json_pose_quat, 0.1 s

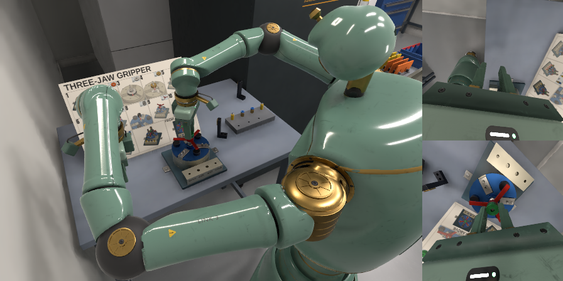R 507 61 131, 0 -1 -100, -38 93 -1, 26. L 520 324 169, -1 1 -100, 83 -56 -1, 28. Base. Camera 77 567 685, 42 -62 -67, -83 -56 0
{"right": {"position": [0.507, 0.061, 0.131], "rotation": [0.000, 0.191, -0.982, 0.005], "gripper": 0.026}, "left": {"position": [0.520, 0.324, 0.169], "rotation": [0.006, -0.883, -0.469, 0.002], "gripper": 0.028}, "base": [0.000, 0.000, 0.000]}

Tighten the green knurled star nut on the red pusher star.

{"right": {"rotation": [0.001, 0.000, -1.000, 0.004], "gripper": 0.000}, "left": {"position": [0.520, 0.324, 0.168]}}
